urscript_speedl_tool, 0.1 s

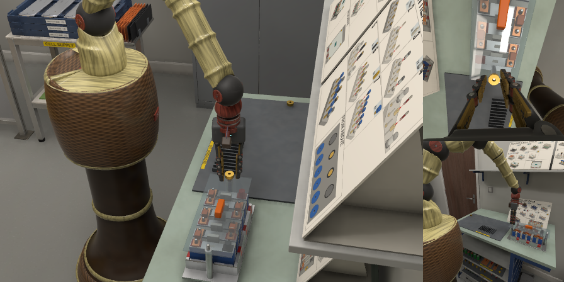R 9 988 1180, -1 100 0, -100 -1 5, 34. Base. Camera 1136, -3 59 80, 100 4 0

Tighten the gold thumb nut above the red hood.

speedl(in_tool([0.000, 0.000, 0.000, 0.00, 0.00, 0.00]), a=5)
rq_move(226)
set_base([0.000, 0.000, 0.00])
